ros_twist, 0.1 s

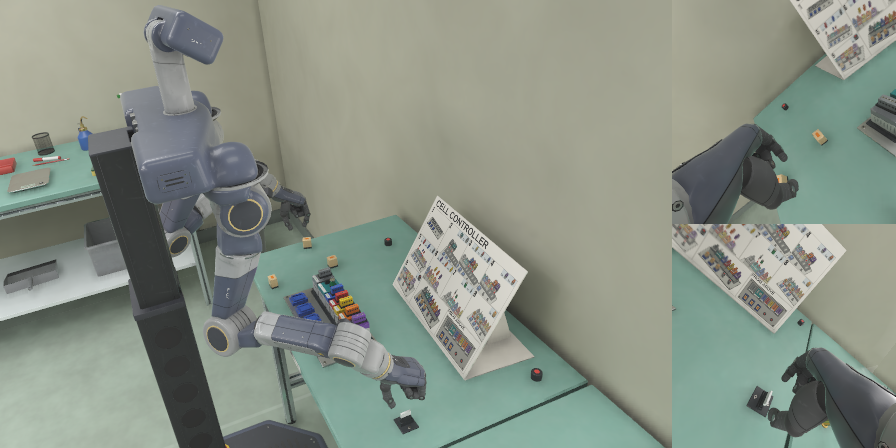R 310 -408 81, 0 0 -100, 100 0 0, 26, tips 15 18 124, 15 76 125, 6 43 74, -10 40 66, -21 39 60. L 328 321 143, 1 0 -100, -100 9 -1, 17, tips 15 -24 124, 15 -69 125, 7 -44 74, -10 -40 66, -21 -39 60. Base. Camera -68 -1171 986, 29 82 -49, 92 -38 -9

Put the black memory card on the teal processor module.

right_twist: {linear: {x: -0.002, y: -0.006, z: -0.024}, angular: {x: 0.00, y: 0.00, z: 0.00}}
right_gripper: {position: 0.026}
right_thumb: {thumb_x: 0.000, thumb_y: 0.000, thumb_z: 0.000}
right_index: {index_x: 0.000, index_y: 0.000, index_z: 0.000}
right_middle: {middle_x: 0.000, middle_y: 0.000, middle_z: 0.000}
right_ring: {ring_x: 0.000, ring_y: 0.000, ring_z: 0.000}
right_little: {little_x: 0.000, little_y: 0.000, little_z: 0.000}
left_twist: {linear: {x: 0.000, y: 0.000, z: 0.000}, angular: {x: 0.00, y: 0.00, z: 0.00}}
left_gripper: {position: 0.017}
left_thumb: {thumb_x: 0.000, thumb_y: 0.000, thumb_z: 0.000}
left_index: {index_x: 0.000, index_y: 0.000, index_z: 0.000}
left_middle: {middle_x: 0.000, middle_y: 0.000, middle_z: 0.000}
left_ring: {ring_x: 0.000, ring_y: 0.000, ring_z: 0.000}
left_little: {little_x: 0.000, little_y: 0.000, little_z: 0.000}
cmd_vel: {linear: {x: 0.000, y: 0.000}, angular: {z: 0.00}}
